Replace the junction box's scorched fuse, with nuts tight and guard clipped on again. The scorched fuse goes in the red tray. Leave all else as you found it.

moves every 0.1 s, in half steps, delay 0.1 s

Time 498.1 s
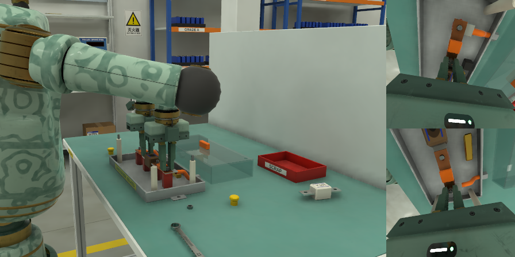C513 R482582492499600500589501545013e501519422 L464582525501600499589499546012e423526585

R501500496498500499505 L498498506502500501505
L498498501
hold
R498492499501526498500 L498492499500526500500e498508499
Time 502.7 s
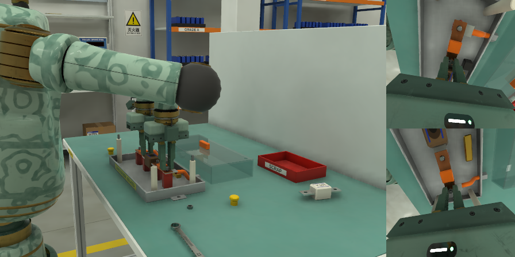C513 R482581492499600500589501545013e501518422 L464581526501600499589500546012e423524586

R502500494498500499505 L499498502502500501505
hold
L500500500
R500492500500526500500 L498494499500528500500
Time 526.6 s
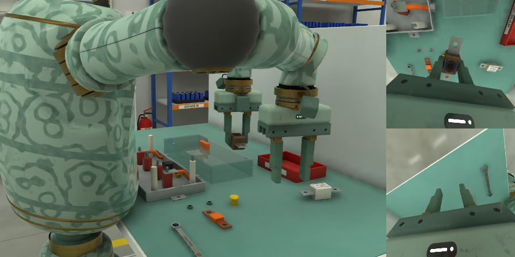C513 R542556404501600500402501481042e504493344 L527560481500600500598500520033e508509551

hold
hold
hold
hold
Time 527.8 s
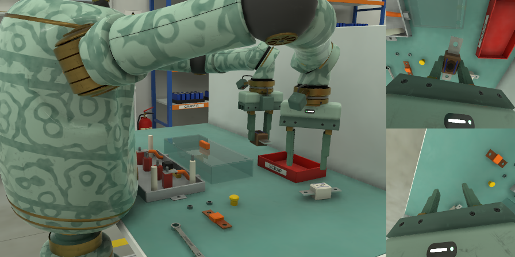C513 R559560435500600499409501542054e525486370 L546562500499600500595501531033e505512559

R560514604501564498500 L569506570501488498500e497516503
R558512604501566498500 L569506568501488498500
R560512604503566497500 L570506566501488498500
R560514602503562497500 L566502563501488498500
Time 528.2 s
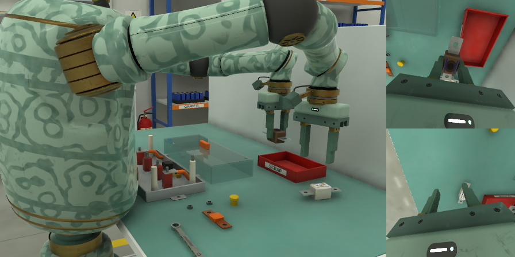C513 R572563458499600499440501580054e534487397 L561564515499600499592501539033e504515560

R548526587501552498500 L560510557501490498500
R534540567501540498500 L550520546501492498500
R520554540501524498500 L530532528
R508560519501512498500 L511538513503498497500
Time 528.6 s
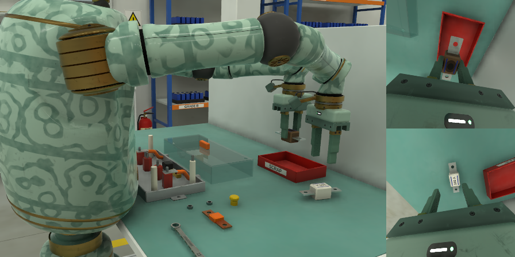C513 R582570476499600499472501596054e535496422 L573568527499600499589501546033e507516554

R502554507 L501532502
R500542500 L498522499
R500526500 L498512499
R500514500 L499506498
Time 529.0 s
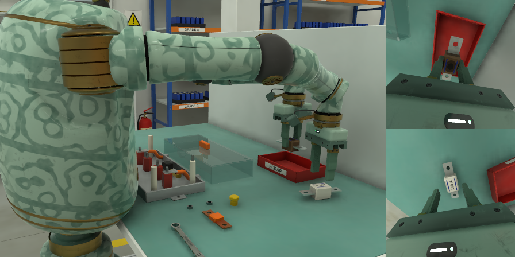C513 R582581477499600499475501597054e534505427 L574575528500600500589499546033e506520553

hold
hold
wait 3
R499498498
hold
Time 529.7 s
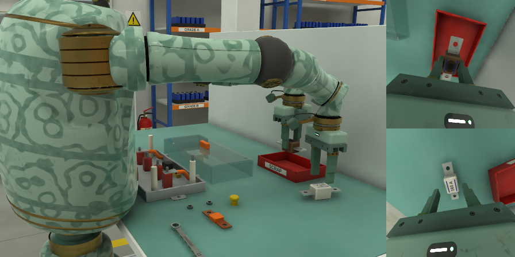C513 R582582478500600499475501597054e534506427 L574576528501600500589499546033e506520553

hold
hold
R499512504 L498518501498498499500
R498526506501500498500 L495538503
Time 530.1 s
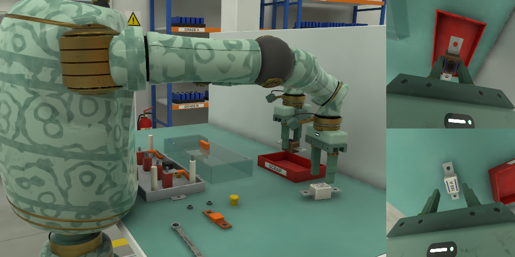C513 R582583477500600499475501597054e534506427 L574576528501600500589499546033e506520553

R498532506 L495542503
R499530504 L498538499500500500500
R498528501 L498538499
R500524500 L498536499
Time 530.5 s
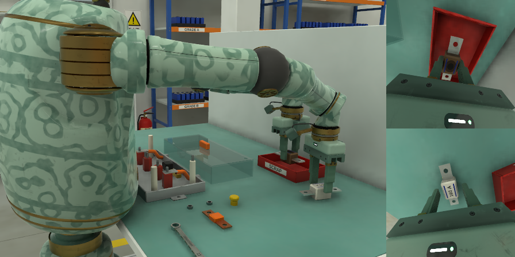C513 R582590478500600499475501597054e534511430 L574586528500600499588500547033e506525552

R500518500 L498526499
R500508500 L498516499500500500500
R500502500
R500500500
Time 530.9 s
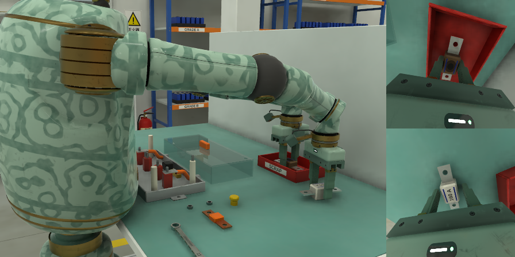C513 R582593478500600499475501597054e533514431 L573591528500600499588500547033e505528550

hold
R498500499500500500460 L498500499500500500517
R498498499500500500460
R500498500500500500460
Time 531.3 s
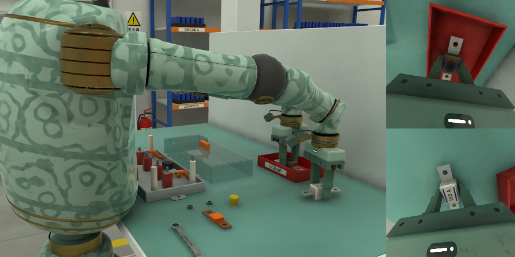C513 R582593478500600499475501597034e533515431 L573592528500600499588500547050e505528550

R500498500500500500490 L500498500
R498494499500500500490 L500494500
R498478499500500500490 L500478500
R499458498 L498460499
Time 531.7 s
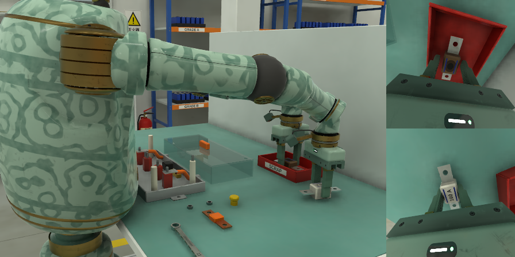C513 R582593478500600499475501597034e533515431 L573591528500600499588500547050e505528550

R495442497 L494446498
R489432493 L490436497
R474422487e509428457 L476428488
R462416480e506418446 L464420480
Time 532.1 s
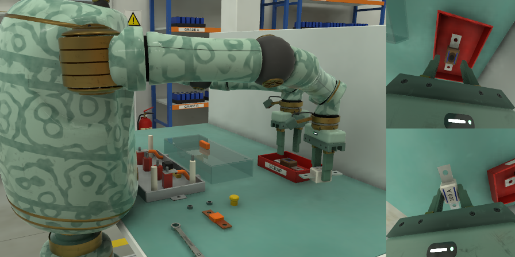C513 R581580478501600499475501597034e535506426 L572578528500600499588500547050e505523554

R460420477e500428451 L459424481
R465434483 L463438484
R476456490 L476460490
R485474494 L487478495
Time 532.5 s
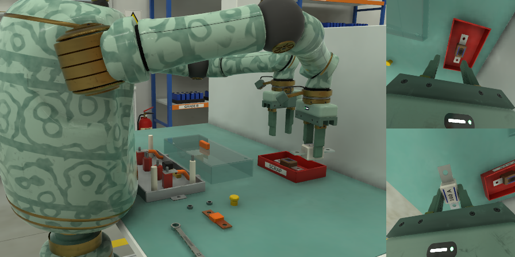C513 R573563473501600499475501597034e535489414 L564563524501600500588499547050e503515562

L493490496
hold
R498498499
hold
hold
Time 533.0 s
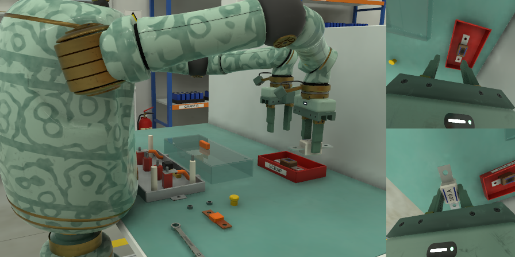C513 R572562473500600499475501597034e535488414 L563562523500600499588500547050e503514562

B494503505
B485509514
B475514524
B465519532
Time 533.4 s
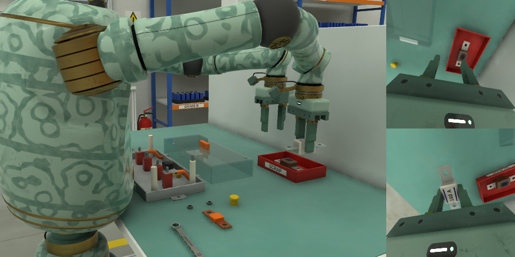C513 R567563478500600500473500596034e532488417 L557562529500600500587500549050e497514565

B458522538
B454524541
B453525543
B454525542
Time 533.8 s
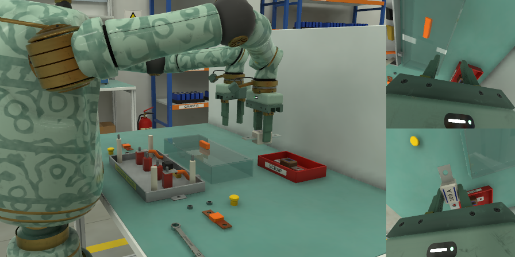C513 R543562501500600499461501592034e517488434 L527562549500600499580500559050e466514577

B457523539
B464519533
B473515525
B483510516
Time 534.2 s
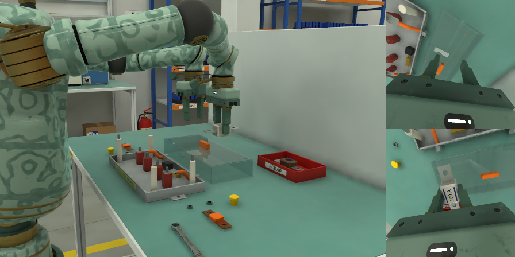C513 R518562519501600499451501587034e500488451 L497561565501600499573500568050e432514587

B493504506
hold
hold
hold
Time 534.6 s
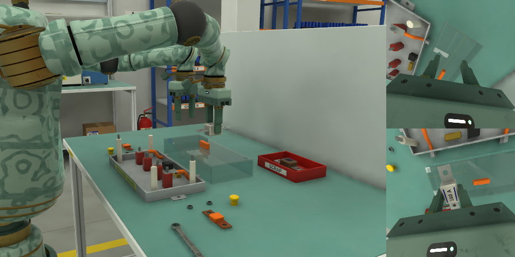C513 R515562521500600499450501586034e495488454 L492562567500600499572500569050e423514588

hold
hold
hold
R480496497500482500500 L477500509500504500492
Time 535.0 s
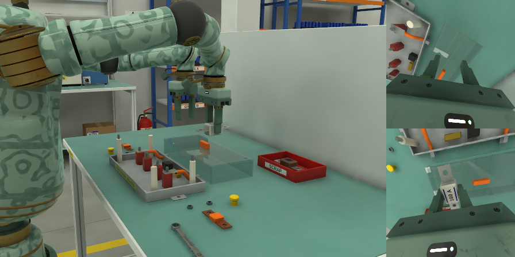C513 R515562521500600499450501586034e495488454 L492562567500600499572500569050e423514588

R456496495500460500500 L449502522500508500500
R430496492500438500500 L418504537500512500500
R412498489500420500500 L395504545500514500500
R404498487500412500500 L384506548500516500500
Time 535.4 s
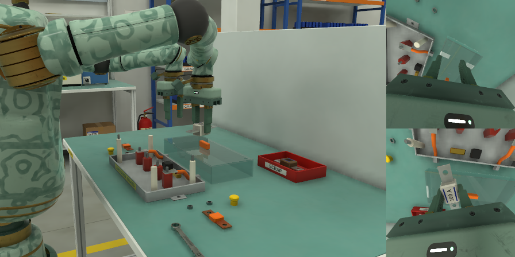C513 R503562520501600500422501562034e496487451 L479563573501600500577500564042e414515596

R400500486499410502500 L384508550499518502500
R402500487499408502500 L385506551499516502500
R410500489500410500500 L389506552499516502500
R420510491498422499500 L396514549499516502500
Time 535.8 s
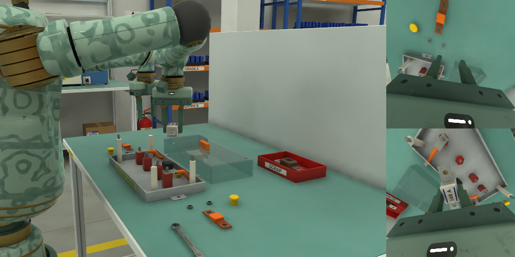C513 R482562517501600501400501497034e497488449 L454564585501600500584499554042e389516608

R432524493498438501500e497518520 L408528544499514502500
R456534495499458502500 L436544531499510502500
R476538496500478500500 L463554515
R490540497500490500500 L483560508501502502500
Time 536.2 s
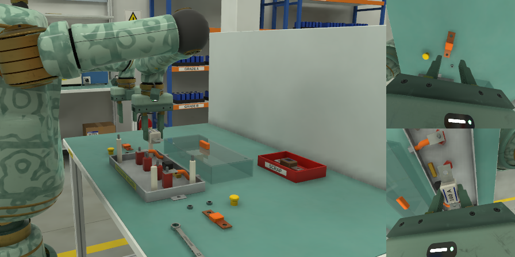C513 R470569516501600500410501456034e497494452 L437573593501600499589500546042e367518611

R496540501 L493562502
R498538501 L498556499
R500532500 L498544499
R500520500 L498526499
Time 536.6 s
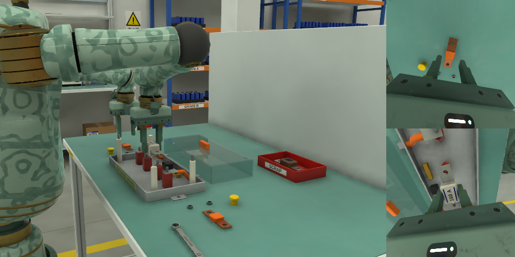C513 R469577516501600500411501455034e497499454 L436585594500600500589500546042e367522610

R498508499 L500512500
R500502500 L500504500
hold
hold
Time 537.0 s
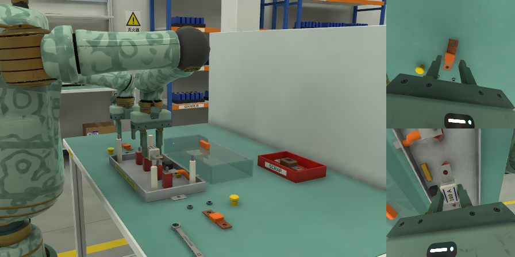C513 R469579516501600500411501455034e497501454 L436588594500600500589500546042e367524610

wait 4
L498500499
hold
hold
hold
R496504499502498501500
R496512499
R499512498502500501500
R501508498
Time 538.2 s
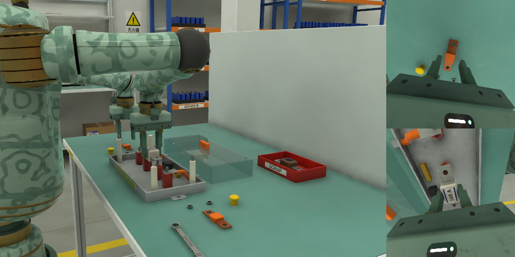C513 R469581516500600501411501454034e497502454 L436588594500600500589500546042e366524610

R500506500
R498506499
hold
hold
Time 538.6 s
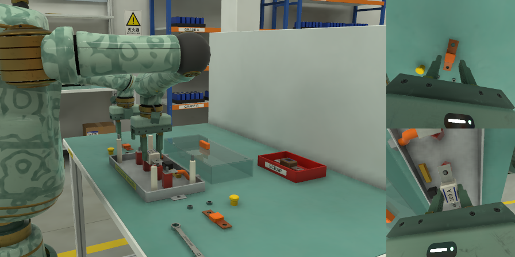C513 R469583516500600502411501455034e498504453 L436588594500600500589500546042e366524610

hold
R498506499
R499512498
R497512497
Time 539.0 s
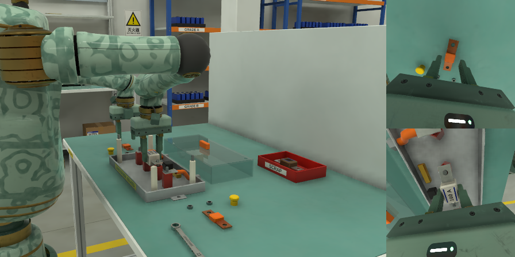C513 R469584516500600502411501455034e497504454 L436588594500600500589500546042e366524610

R497510497
hold
hold
R496500499500498500515
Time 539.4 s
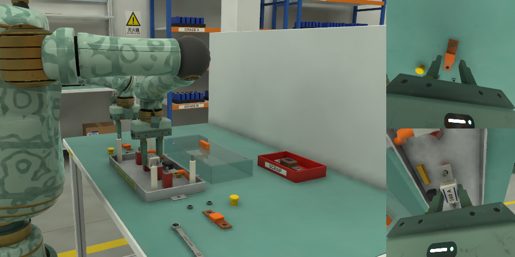C513 R469586516501600502411501455034e497506454 L436588594500600500589500546042e366524610

hold
hold
hold
R501496498
R500474500 L499498498
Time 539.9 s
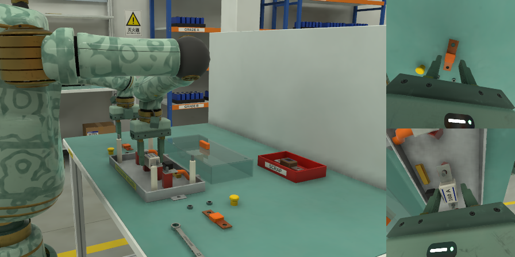C513 R469586516501600502411501454049e497506454 L436588594500600500589500546042e366524610

R502446499 L499498496
R507420487
R516410471500500500494
R537434439 L499498498
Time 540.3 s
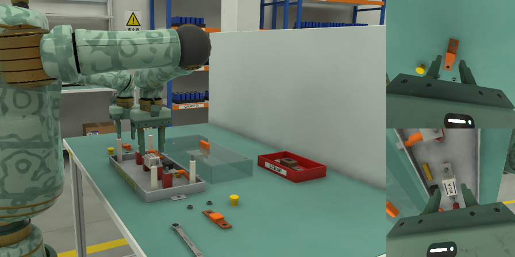C513 R470575515501600502411502454049e498498451 L436588593500600500589500546042e366524610

R555464409 L499498496
R563486394
R563498392
R561500394
